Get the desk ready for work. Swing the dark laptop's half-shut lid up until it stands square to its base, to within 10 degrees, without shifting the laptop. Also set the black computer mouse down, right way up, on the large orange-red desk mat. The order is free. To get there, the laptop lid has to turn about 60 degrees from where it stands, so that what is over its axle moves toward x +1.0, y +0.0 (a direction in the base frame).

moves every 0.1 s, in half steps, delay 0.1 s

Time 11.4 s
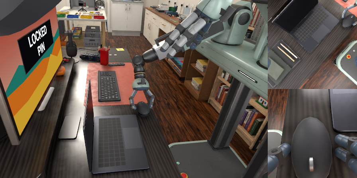C530 R522639443512575435402500481066t500458646i512541647m488542647e536580485 L535535367461590519565512575126t500575645i512426647m488426647e577491367

Rt500505500i500495500m500495500
Rt500500499m500499500
Rt500506499i500497499m500497499
Rt500511498i500493498m500492498
Rt500515498i500490498m500489498
R500490500t500514498
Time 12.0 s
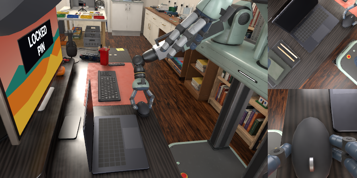C530 R522639443512575435402500481056t500460645i512533646m488534647e536580485 L535535367461590519565512575126t500575645i512426647m488426647e577491367

R498474501t500515498i500489498m500489498
R499458506
R498448511t500514498
R497452514m500488498
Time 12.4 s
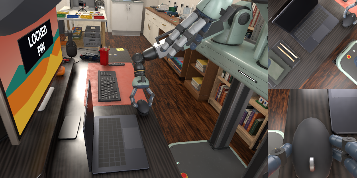C530 R521635444512575435402500481055t500461645i512533646m488534647e536578485 L535535367462590519565512575126t500575645i512426647m488426647e577491367

hold
R498484504
hold
hold
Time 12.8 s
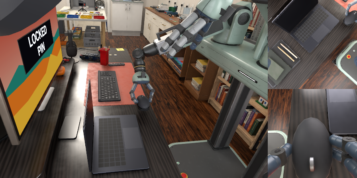C530 R521630445512575435402500482055t500461645i512533646m488534647e536573487 L535535367461590519565512575126t500575645i512426647m488426647e577491367

hold
R492498527500510500500
R483498554500522500500
R475496582500536500500
R471496594500544500500
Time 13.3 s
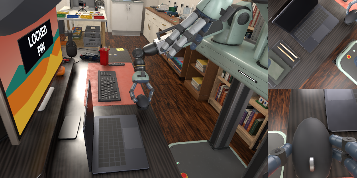C530 R520630448510575434401500486055t500461645i512533646m488534647e537573489 L535535367462590519565512575126t500575645i512426647m488426647e577491367

R468496603500546500500
R467498606500546500500
R468504603500546500500
R471512597500544500500
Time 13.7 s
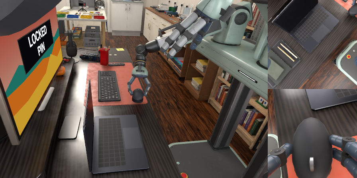C530 R515629464493575434400500510055t500461645i512533646m488534647e541572502 L535535367461590519565512575126t500575645i512426647m488426647e577491367

R477526578500536500500
R483538557502524499500
R489542534
R494538516
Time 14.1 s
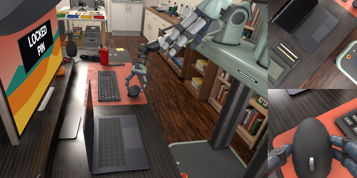C530 R511633478480574436405500530055t500461645i512533646m488534647e544575512 L535535367461590519565512575126t500575645i512426647m488426647e577491367

R497524507500502500500
hold
hold
hold
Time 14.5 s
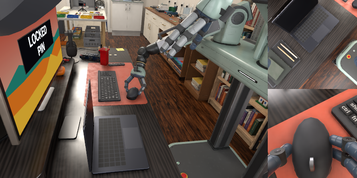C530 R510638480479574437405501533055t500461645i512533646m488534647e544579513 L535535367462590519565512575126t500575645i512426647m488426647e577491367

Rt500511499i500492499m500491499
Rt500504500i500497500m500497500
Rt500499500i500501500m500501500
Rt500497500i500503500m500503500
Rt500495500i500505500m500505500
Rt500483500i500520500m500519500
Rt500486500
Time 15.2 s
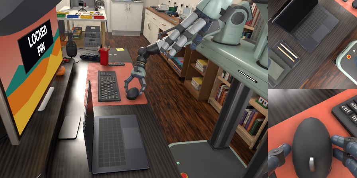C530 R510638480479575437406500533064t500457646i512537647m488539647e544579513 L535535367461590519565512575126t500575645i512426647m488426647e577491367

Rt500491500m500512500
Ri500505499m500504499
Ri500501500
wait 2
R500494500
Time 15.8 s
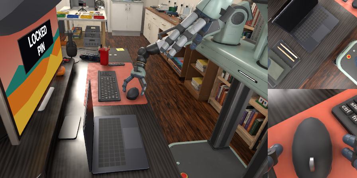C530 R510638480479575437405501533092t500445646i512554647m488554647e544579513 L535535367461590519565512575126t500575645i512426647m488426647e577491367

R500470500
R501440502
R503408512
R507388524
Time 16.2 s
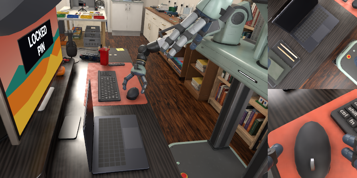C530 R510633480479575437405500533092t500445646i512554647m488554646e544577513 L535535367461590519565512575126t500575645i512426647m488426647e577491367

R513384542
R518394553
R518412555
R516430549500500500500
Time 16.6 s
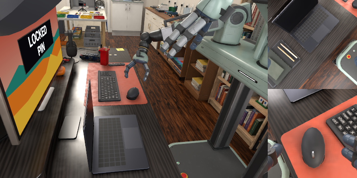C530 R512615486478575437406500533092t500445646i512554647m488554646e547562517 L535535367461590519565512575126t500575645i512426647m488426647e577491367

R509456532
hold
hold
hold
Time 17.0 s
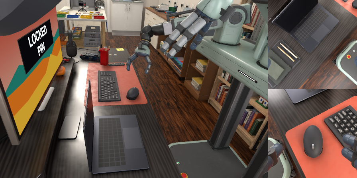C530 R514608491478575437406500533092t500445646i512554647m488554646e549555521 L535535367461590519565512575126t500575645i512426647m488426647e577491367

R500498500
hold
R500498500
hold
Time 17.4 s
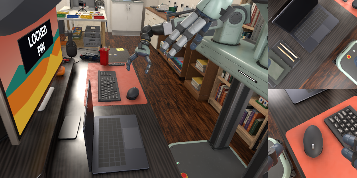C530 R514608492478575437406500533092t500445646i512554647m488554646e549555522 L535535367461590519565512575126t500575645i512426647m488426647e577491367

hold
hold
hold
hold
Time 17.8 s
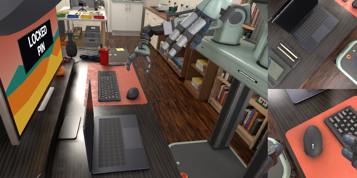C530 R514608492478575437406500533092t500445646i512554647m488554646e549555522 L535535367461590519565512575126t500575645i512426647m488426647e577491367

done
